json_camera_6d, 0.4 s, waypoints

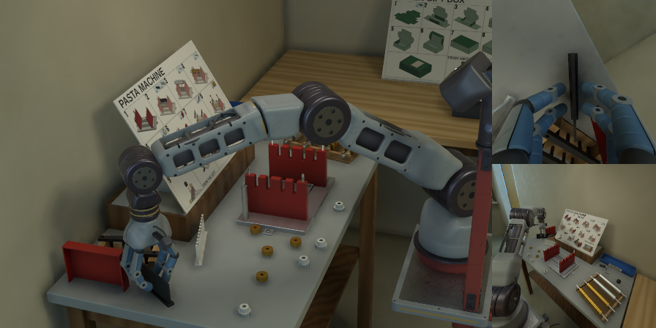R -195 234 1600, 3 89 46, -79 30 -53, 22, tips 18 -20 147, 18 19 147, -18 19 147, -18 -19 146. Base. Camera 976, -5 -89 -46
{"arm": {"position": [-0.195, 0.234, 1.600], "rotation": [0.610, 0.345, -0.714, -0.792, 0.304, -0.529], "gripper": 0.022, "thumb": [0.018, -0.020, 0.147], "index": [0.018, 0.019, 0.147], "middle": [-0.018, 0.019, 0.147], "ring": [-0.018, -0.019, 0.146]}, "base": [0.000, 0.000, 0.000]}

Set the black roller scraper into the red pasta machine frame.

{"arm": {"position": [-0.195, 0.234, 1.601], "rotation": [0.610, 0.345, -0.714, -0.792, 0.303, -0.530], "gripper": 0.011, "thumb": [0.018, -0.013, 0.147], "index": [0.018, 0.013, 0.147], "middle": [-0.018, 0.013, 0.147], "ring": [-0.018, -0.014, 0.146]}, "base": [0.000, 0.000, 0.000]}
